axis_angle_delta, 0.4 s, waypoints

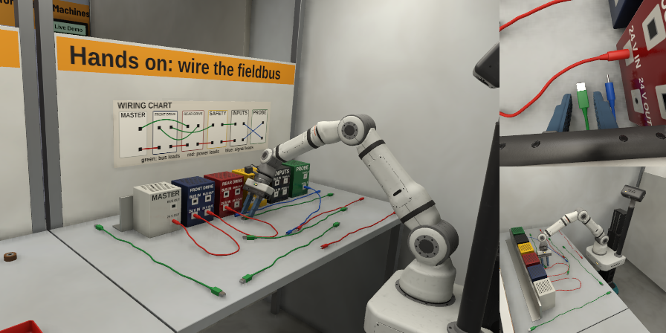R 696 55 27, 10 46 -88, 99 -15 4, 30. Base. Camera -142 1169 510, 59 -78 -21, -79 -61 6

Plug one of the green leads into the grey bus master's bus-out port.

position: 0.0 0.1 -1.0; rotation: 0.13 0.43 -0.89 3.9
